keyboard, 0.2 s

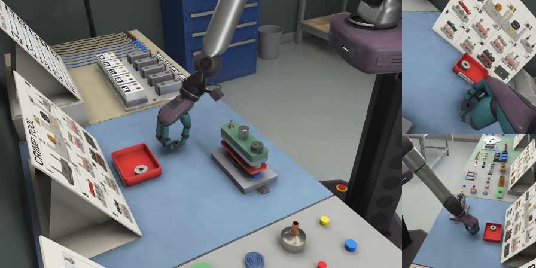R -91 592 830, 0 100 0, -89 0 -46, 22, tips 15 27 124, 21 65 125, 4 64 125, -12 59 121, -28 61 109. Camera 1401, -2 56 83, 100 4 0

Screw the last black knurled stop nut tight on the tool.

> d19 r26 s5 x15
